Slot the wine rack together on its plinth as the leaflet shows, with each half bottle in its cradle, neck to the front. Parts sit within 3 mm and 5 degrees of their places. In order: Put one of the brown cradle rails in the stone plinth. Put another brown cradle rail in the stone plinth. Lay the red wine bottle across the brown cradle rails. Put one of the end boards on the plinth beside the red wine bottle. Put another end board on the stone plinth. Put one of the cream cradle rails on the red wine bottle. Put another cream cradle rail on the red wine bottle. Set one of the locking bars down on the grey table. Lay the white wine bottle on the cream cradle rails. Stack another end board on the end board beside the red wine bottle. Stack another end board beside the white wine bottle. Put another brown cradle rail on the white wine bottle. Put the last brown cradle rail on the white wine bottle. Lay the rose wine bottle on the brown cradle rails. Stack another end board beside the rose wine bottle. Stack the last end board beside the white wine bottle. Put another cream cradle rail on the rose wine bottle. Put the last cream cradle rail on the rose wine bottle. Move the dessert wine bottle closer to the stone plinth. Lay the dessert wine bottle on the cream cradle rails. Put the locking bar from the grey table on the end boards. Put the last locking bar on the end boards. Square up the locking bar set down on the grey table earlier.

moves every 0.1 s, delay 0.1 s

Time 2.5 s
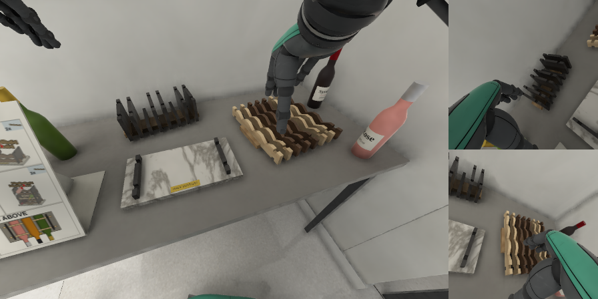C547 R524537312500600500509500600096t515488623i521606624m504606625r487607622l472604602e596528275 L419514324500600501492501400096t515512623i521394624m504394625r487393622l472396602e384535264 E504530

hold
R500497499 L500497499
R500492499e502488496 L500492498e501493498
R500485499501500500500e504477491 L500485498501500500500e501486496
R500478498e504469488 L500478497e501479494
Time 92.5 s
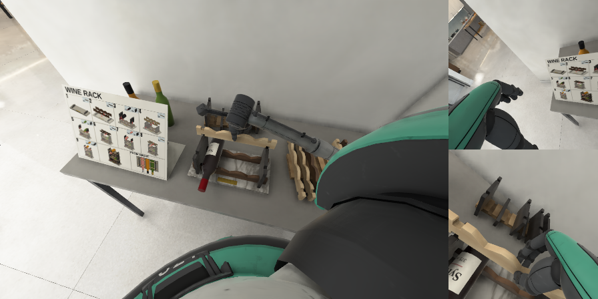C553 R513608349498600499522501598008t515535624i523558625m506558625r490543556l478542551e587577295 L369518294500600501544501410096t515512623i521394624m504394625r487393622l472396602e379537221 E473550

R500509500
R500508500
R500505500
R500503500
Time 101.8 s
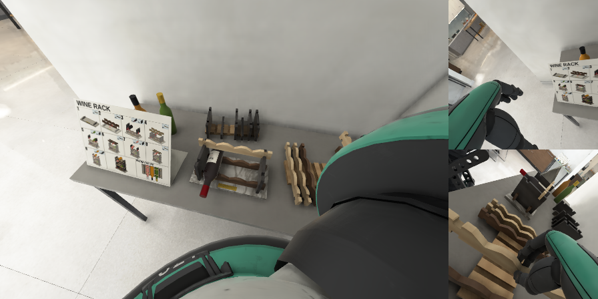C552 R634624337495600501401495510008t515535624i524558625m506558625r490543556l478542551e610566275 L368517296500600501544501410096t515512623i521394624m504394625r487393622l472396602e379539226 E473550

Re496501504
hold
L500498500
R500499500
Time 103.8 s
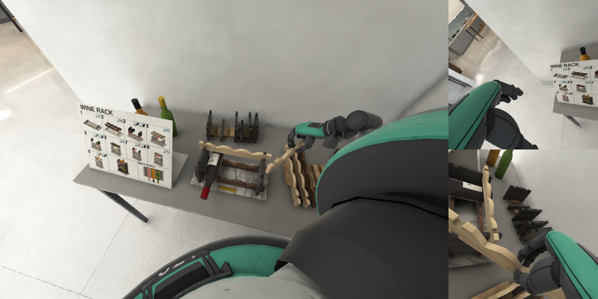C552 R566610343498600502442498581008t515535624i524558625m506558625r490543556l478542551e586591247 L368519297500600501544501410096t515512623i521394624m504394625r487393622l472396602e380540227 E473550

R448489503500519500500
R449492500500519499500
R450496497500519499500
R452500493500519499500e483507506
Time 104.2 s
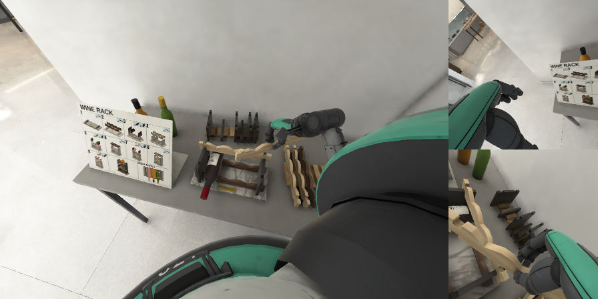C552 R545606344499600502466498594008t515535624i524558625m506558625r490543556l478542551e577596250 L368519297500600501544501410096t515512623i521394624m504394625r487393622l472396602e380540227 E473550

R454504490500519500500e486506505
R456509487500519500500e491504506
R456513483500519499500e487504504
R458517480500519499500e488503505
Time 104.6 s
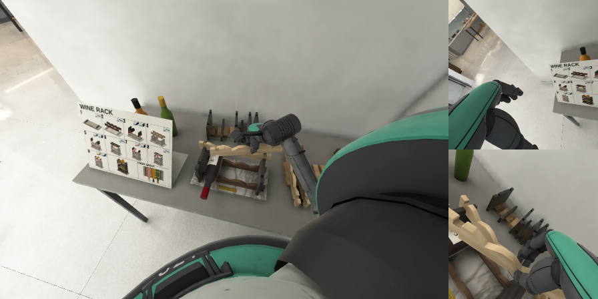C552 R525609340499600502493498600008t515535624i524558625m506558625r490543556l478542551e571599252 L368519297500600501544501410096t515512623i521394624m504394625r487393622l472396602e380539227 E473550

R459518478500519500500e487503507
R466517480500516500500e490503509
R474513484500512500500e487503506
R485508491500507500500e490502502
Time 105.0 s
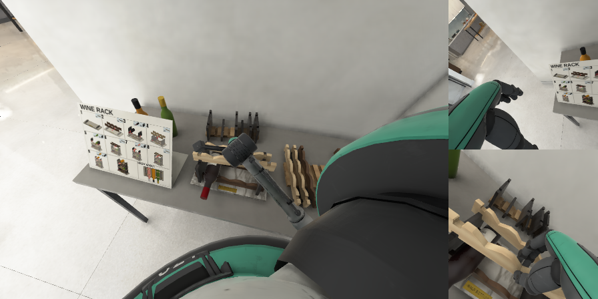C552 R510616332499600502518498598008t515535624i524558625m506558625r490543556l478542551e566600254 L368519297500600501544501410096t515512623i521394624m504394625r487393622l472396602e380540227 E473550

R494503496
hold
hold
hold
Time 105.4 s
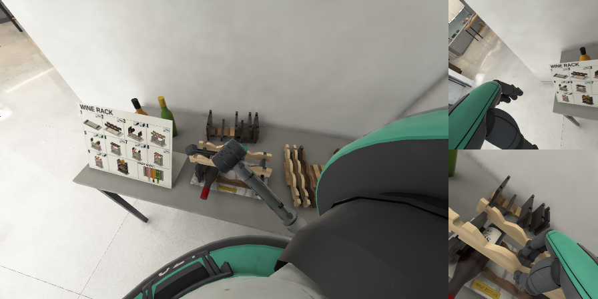C552 R507618330499600502522498598008t515535624i524558625m506558625r490543556l478542551e564601255 L368519297500600501544501410096t515512623i521394624m504394625r487393622l472396602e380540227 E473550

hold
R501502501
R502505502500501499500
R502507502
R501508501
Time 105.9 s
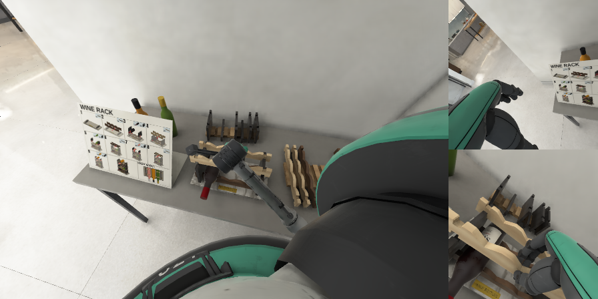C552 R507619331500600502522498597008t515535624i524558625m506558625r490543556l478542551e564601255 L368519297500600501544501410096t515512623i521394624m504394625r487393622l472396602e380540227 E473550

R501510500
R500510500
R500509500
R500507500
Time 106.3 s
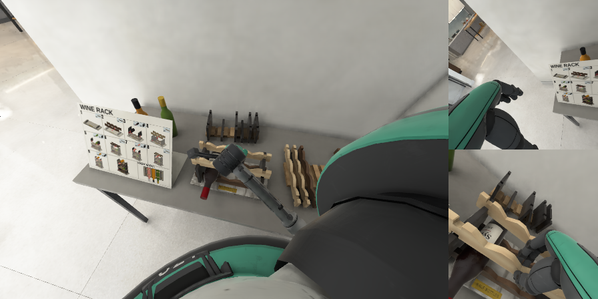C552 R508623331500600502523498597008t515535624i524558625m506558625r490543556l478542551e565601253 L368519297500600501544501410096t515512623i521394624m504394625r487393622l472396602e380540227 E473550

R500506500
hold
R500503501
R500501501
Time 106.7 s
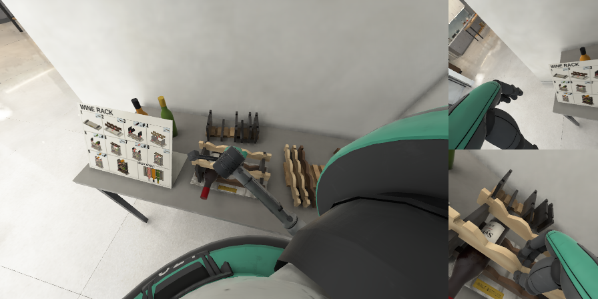C552 R507625331500600502523498597008t515535624i524558625m506558625r490543556l478542551e565600253 L368519297500600501544501410096t515512623i521394624m504394625r487393622l472396602e380540227 E473550

hold
hold
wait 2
Rt500506499i500498500m500497499
Rt500501500i500500501m500499500
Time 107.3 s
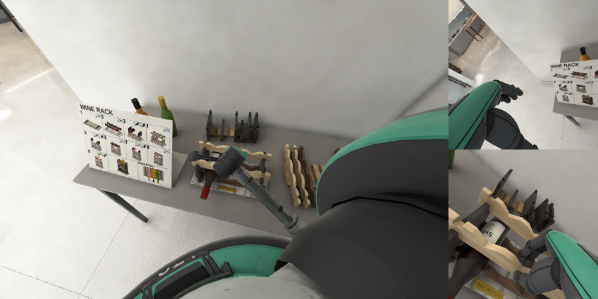C552 R507626331500600502523498597008t515535624i524558625m506558625r490543556l478542551e565600253 L368519297500600501544501410096t515512623i521394624m504394625r487393622l472396602e380540227 E473550

Rt500499500i500501500m500501500
Rt500499499i500502499m500502499
Rt500498499i500502499m500503499
Rt500498500i500503500m500503500
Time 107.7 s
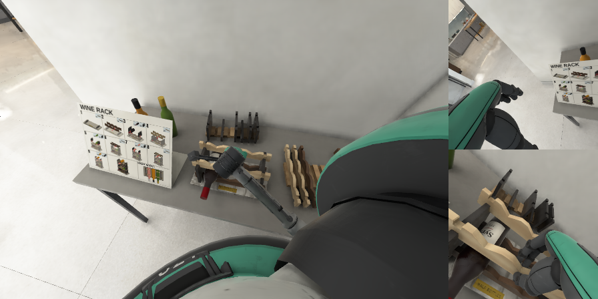C552 R507625331500600502523498597012t515533624i524559625m506559625r490543556l478542551e565600253 L368519297500600501544501410096t515512623i521394624m504394625r487393622l472396602e380540227 E473550

Rt500495500i500505500m500505500r500498504l500499502
Rt500496500r500499503l500498505
Rt500498500i500503500m500503500r500498506l500499504
Rr500499505
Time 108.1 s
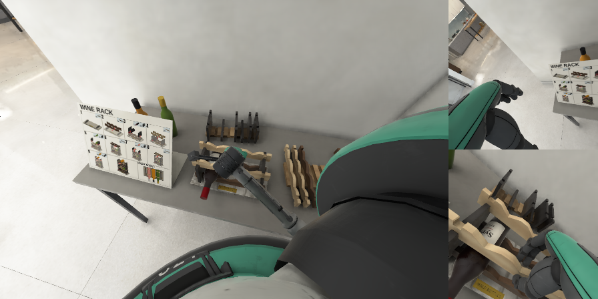C552 R507625331500600502523498597021t515528624i524564625m506564625r490542559l478540555e565600253 L368519297500600501544501410096t515512623i521394624m504394625r487393622l472396602e380540227 E473550

R500492500r500500504l501500502
R500477500r500500502
R505468507500503500500t500502500r500499503l501499503
R514468520499508500500t501507499i500498500m500498500r500499501l500499501e492502524
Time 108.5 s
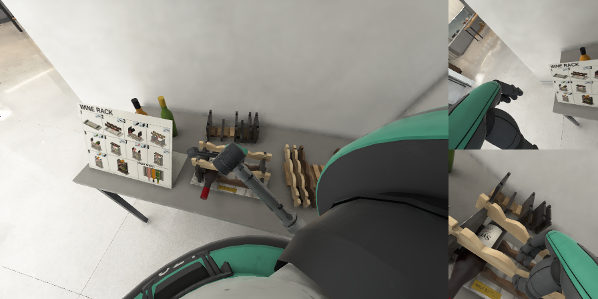C552 R508619331500600502523498597022t515528624i524565625m506565625r490541564l479540557e564601254 L368519297500600501544501410096t515512623i521394624m504394625r487393622l472396602e380540227 E473550

R523475532499513500500t500501500i500501500m501500500r500500501l500500502e492500531
R529482540499517500500t500504499i500498500m500498500r500500499l500501500e495498534
R532489543500519500500t500497500i500500501m500500501r500500501l500500501e494497532
R533494544500519500500e492496529
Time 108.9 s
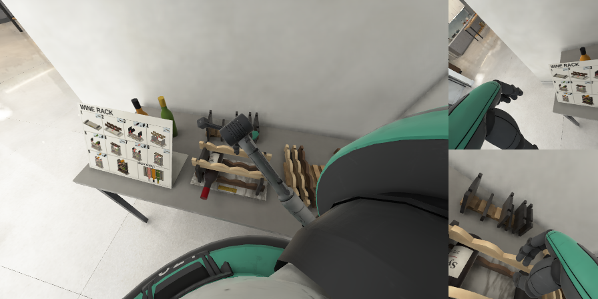C552 R518610345500600501542499591016t515533624i524564625m506564625r490540565l479540559e561601265 L368519297500600501544501410096t515512623i521394624m504394625r487393622l472396602e380540227 E473550

R532502543500519500500t500497501m500501500e491496525
R531510543500519500500e491495523
R531516542500519500500i500500499e492495522
R531520541501519500500
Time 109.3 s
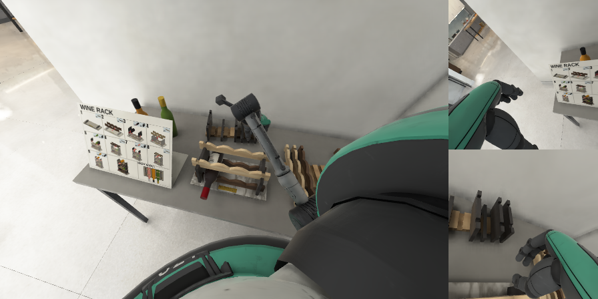C552 R531612363499600500565500576020t515529624i524564626m506565625r490540566l478539560e557599276 L368519297500600501544501410096t515512623i521394624m504394625r487393622l472396602e380540227 E473550

R527520535501517499500
R521517528501513499500
R513511518501508500500
R506505507
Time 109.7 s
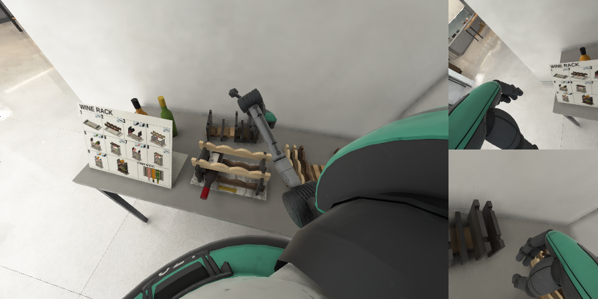C552 R542620376499600500580500560020t515529625i524564625m506565625r490540566l478539560e554596285 L368519297500600501544501410096t515512623i521394624m504394625r487393622l472396602e380540227 E473550

hold
hold
hold
hold
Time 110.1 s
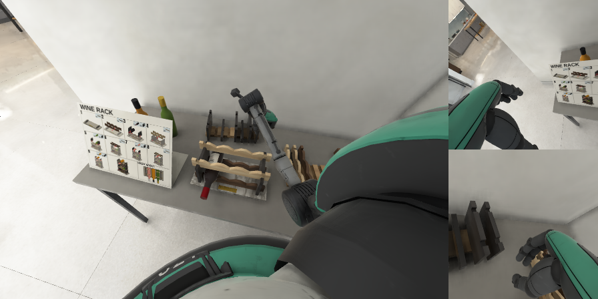C552 R543620377499600501581500559020t515529625i524564625m506565625r490540566l478539560e554596286 L368519297500600501544501410096t515512623i521394624m504394625r487393622l472396602e380540227 E473550

B504504500
B510512501
B517522501
B524530500
B531537500
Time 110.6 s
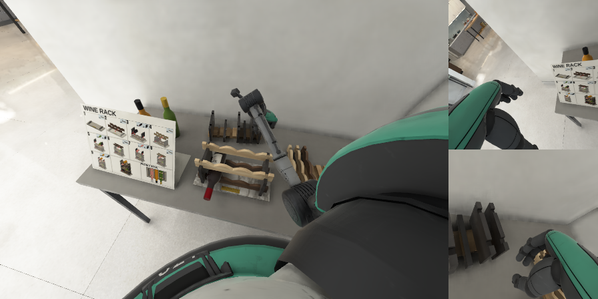C552 R542621377498600501581501559020t515529625i524564625m506565625r490540566l478539560e552596286 L368518297500600501544501410096t515512623i521394624m504394625r487393622l472396602e378540227 E473550

B535543501
B538547501
B540549500
R500499500 B540549500
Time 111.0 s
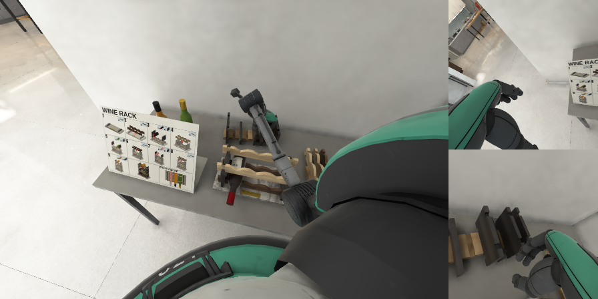C552 R543621377499600501581500559020t515529625i524564625m506565625r490540566l478539560e554596286 L368519297500600501544501410096t515512623i521394624m504394625r487393622l472396602e380540227 E473550

B539548500
B537545501
B534541501
B529535500
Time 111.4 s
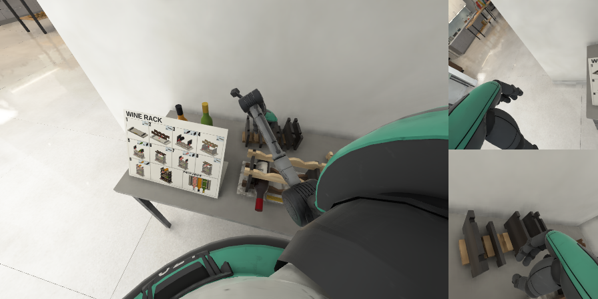C552 R543620377499600501581500559020t515529625i524564625m506565625r490540566l478539560e554596286 L368519297501600501544500410096t515512623i521394624m504394625r487393622l472396602e380540227 E473550

B522528500
B515519500
B508509500
hold
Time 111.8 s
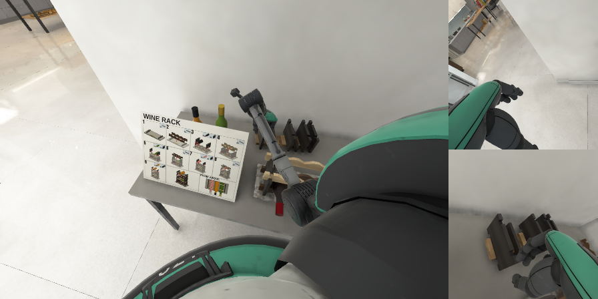C552 R543620377500600501581500559020t515529625i524564625m506565625r490540566l478539560e555596286 L368519297501600501544500410096t515512623i521394624m504394625r487393622l472396602e381539227 E473550

hold
R514503507500506500500
R523505514500513500500
R528506519500517500500
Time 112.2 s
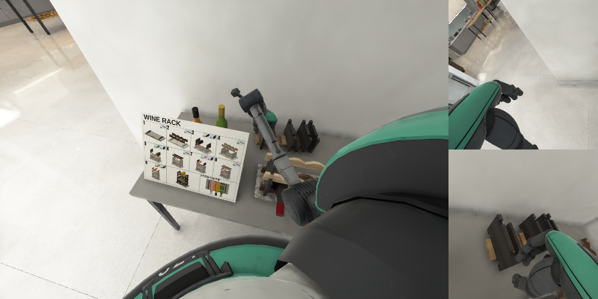C552 R544621378499600501583500556020t515529625i524564625m506565625r490540566l478539560e553595287 L368518297500600501544501410096t515512623i521394624m504394625r487393622l472396602e379540227 E473550

R530507520500517500500
R532509519500517500500
R531511518500518500500
R528514516500518500500
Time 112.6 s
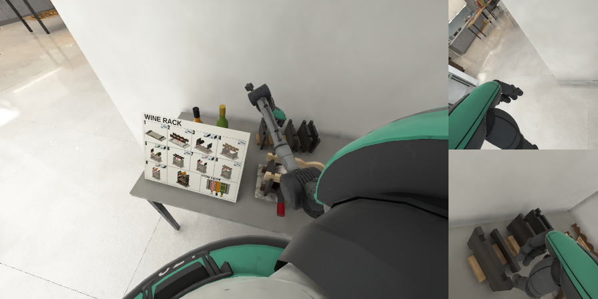C552 R557624386499600501594501535020t515529625i524564625m506565625r490540566l478539560e553591295 L368519297500600501544501410096t515512623i521394624m504394625r487393622l472396602e380540227 E473550

R523518515500518500500
R519523512500518499500
R516526510500517499500
R513527507500515499500
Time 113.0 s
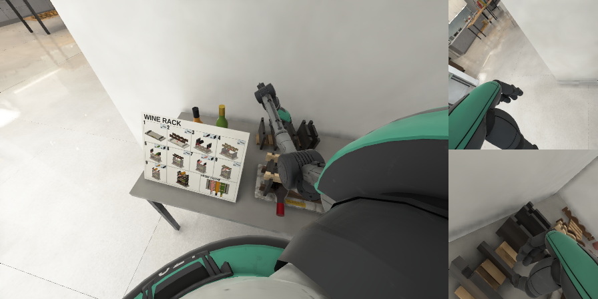C552 R568632392499600500600501509020t515529625i524564625m506565625r490540566l478539560e550584305 L368519297500600501544501410096t515512623i521394624m504394625r487393622l472396602e380540227 E473550

R509524505500513500500
R505515502
hold
hold
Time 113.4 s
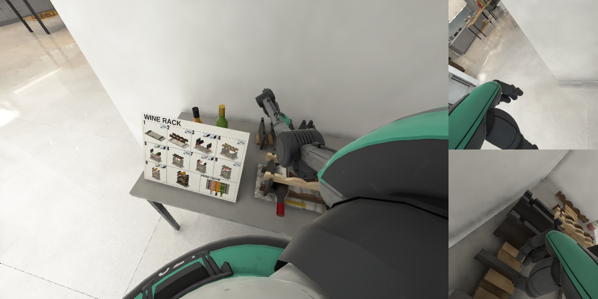C552 R571642395498600500600502491020t515529625i524564625m506565625r490540566l478539560e549575313 L368519297500600501544501410096t515512623i521394624m504394625r487393622l472396602e380540227 E473550

R500499499500501500500
hold
R500500500500500500500
R500501500
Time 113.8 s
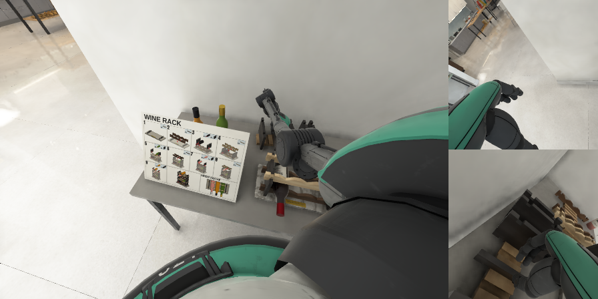C552 R572642395499600500600501490020t515529625i524564625m506565625r490540566l478539560e549575313 L368519297500600501544501410096t515512623i521394624m504394625r487393622l472396602e380540227 E473550

R499505502501499499500
R498510504502499498500
R499515503502500498500
R500516501
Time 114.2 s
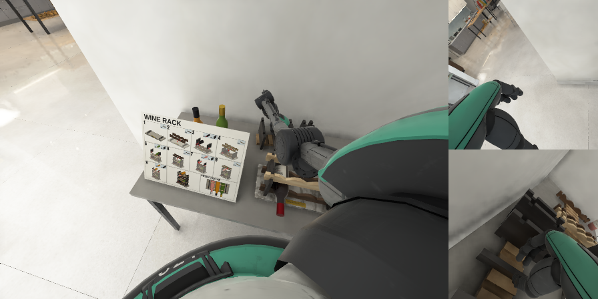C552 R571644396500600501600500492020t515529625i524564625m506565625r490540566l478539560e548574314 L368519297500600501544501410096t515512623i521394624m504394625r487393622l472396602e380540227 E473550

R501513500
R500509500
R500506500
hold
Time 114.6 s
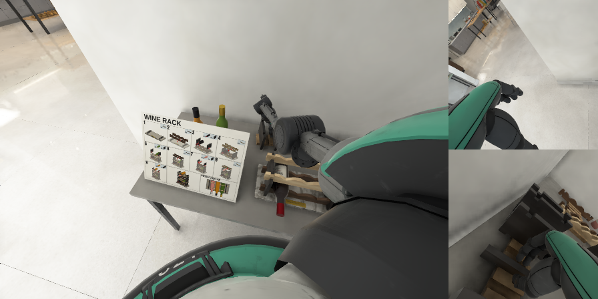C552 R571650396501600502600500491020t515529625i524564625m506565625r490540566l478539560e547567318 L368519297500600501544501410096t515512623i521394624m504394625r487393622l472396602e380540227 E473550

hold
R500500500
Rt500506500i500496500m500495500
hold
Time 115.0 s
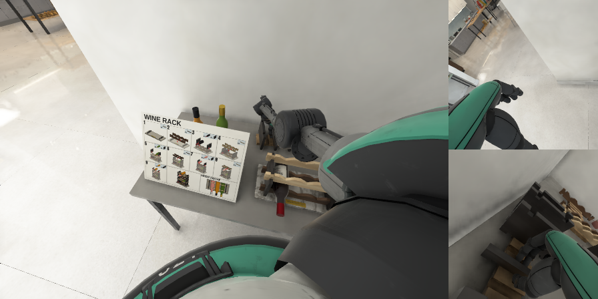C552 R571651396501600502600500491020t515529625i524564625m506565625r490540566l478539560e547565320 L368519297500600501544501410096t515512623i521394624m504394625r487393622l472396602e380540227 E473550

Rt500506500i500496500m500495500
Rt500505500i500496500m500495500
Rt500500499i500496501m500499500
Rt500502499i500499500m500499499
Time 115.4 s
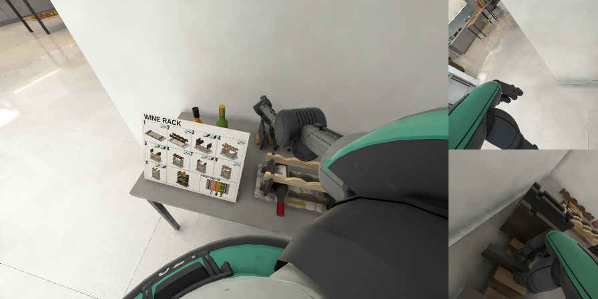C552 R571651396501600503600500491010t515535625i524560625m506559626r490540566l478539560e547564320 L368519297500600501544501410096t515512623i521394624m504394625r487393622l472396602e380540227 E473550

Rt500507498i499499499m500497499r500500499
Rt501512497i499498498m500495498r500500497l501500497
R500497501t501512497i499496499m500494498e501507495
R500493501i499495499r500500497e502517490
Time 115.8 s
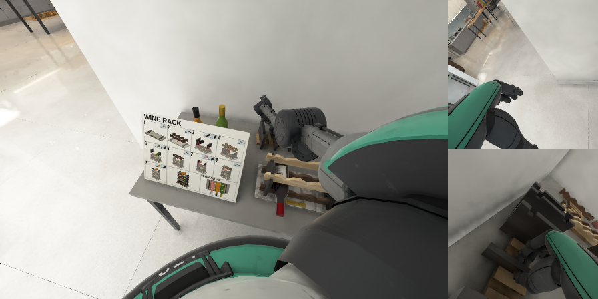C552 R571651396501600502600500491008t515536624i524560625m507559626r490540565l479539559e547565320 L368519297500600501544501410096t515512623i521394624m504394625r487393622l472396602e380540227 E473550

R500488500i499495498r500500497l501500497e503523485
R500482500m499494497r500500497e504520485
R499479500r500500497l500501498e503515488
R500479499r500500497l500500498e503511491
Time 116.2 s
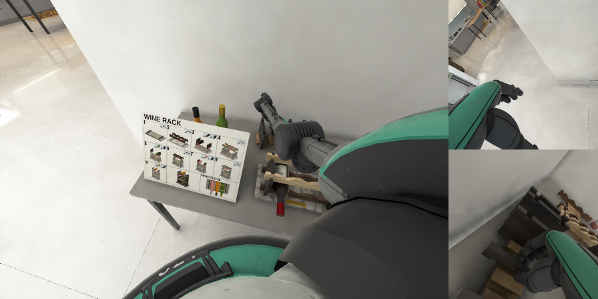C552 R571646396501600502600500491008t515536625i523559625m507559626r490540561l479539555e548572315 L368519297500600501544501410096t515512623i521394624m504394625r487393622l472396602e380539227 E473550

R500484499
R500491500r500501498l500501498
hold
hold
